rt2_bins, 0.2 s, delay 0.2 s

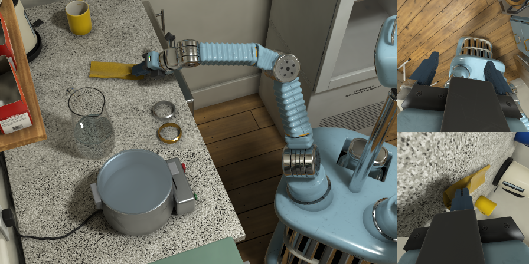R 128 -786 934, 10 -78 -62, 54 -48 70, 2. L 424 202 950, 0 0 -100, 0 -100 0, 94. Camera 1184 -88 2334, -53 -24 -81, -43 90 1

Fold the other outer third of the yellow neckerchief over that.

0 130 126 130 128 128 128 205 128 128 128 128 128 128 0
